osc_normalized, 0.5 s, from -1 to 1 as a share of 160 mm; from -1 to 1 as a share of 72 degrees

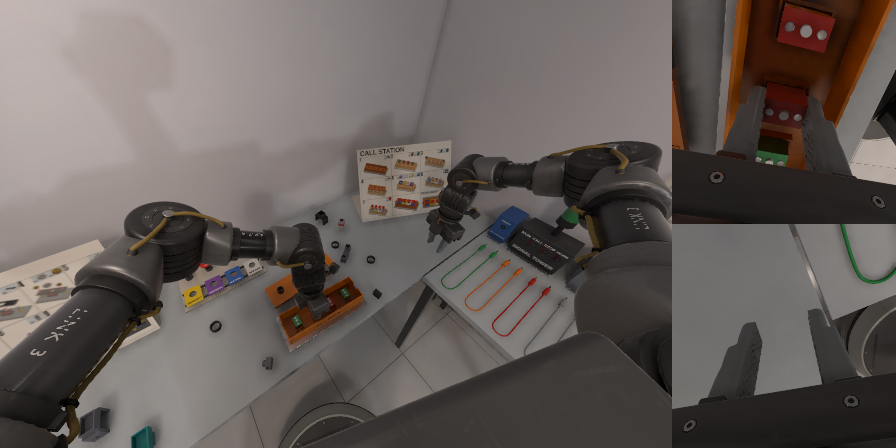R 511 -498 849, 0 -1 -100, -100 -9 0, 38. L 432 -48 795, 0 0 -100, -97 -26 0, 29. Base. Camera 128 -24 1458, 67 -20 -71, -29 -96 0

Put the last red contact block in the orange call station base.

[0.000, 0.000, 0.000, 0.000, 0.000, 0.000, 0.31, -0.002, 0.002, -0.066, 0.000, 0.000, 0.000, 1.00, 0.000, 0.000, 0.000]
